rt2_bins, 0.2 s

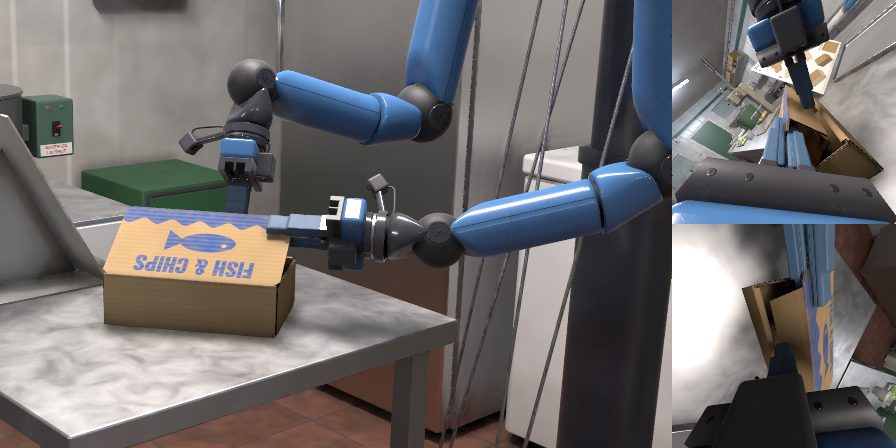R 524 -97 107, 29 40 -87, 50 71 49, 0. L 492 -23 123, 82 -57 0, -28 -40 -87, 6. Base. Camera 1125 1331 512, -46 -85 -25, -89 46 4

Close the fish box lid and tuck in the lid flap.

0 124 122 127 128 128 128 254 125 125 118 149 112 127 255 128 128 128
